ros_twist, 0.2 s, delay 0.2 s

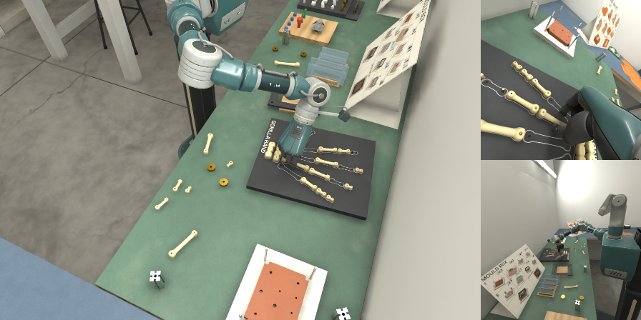R 587 -280 36, 1 3 -100, 12 -99 -3, 1, tips 16 36 124, 17 58 126, 7 45 63, -10 43 56, -22 42 51. Base. Camera 844 -867 877, -38 47 -80, 79 62 -1

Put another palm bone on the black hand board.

twist: {linear: {x: 0.000, y: 0.000, z: 0.000}, angular: {x: 0.00, y: 0.00, z: 0.00}}
gripper: {position: 0.005}
thumb: {thumb_x: 0.000, thumb_y: 0.000, thumb_z: 0.000}
index: {index_x: -0.004, index_y: 0.008, index_z: 0.002}
middle: {middle_x: 0.000, middle_y: 0.000, middle_z: 0.000}
ring: {ring_x: 0.000, ring_y: 0.000, ring_z: 0.000}
little: {little_x: 0.000, little_y: 0.000, little_z: 0.000}
cmd_vel: {linear: {x: 0.000, y: 0.000}, angular: {z: 0.00}}
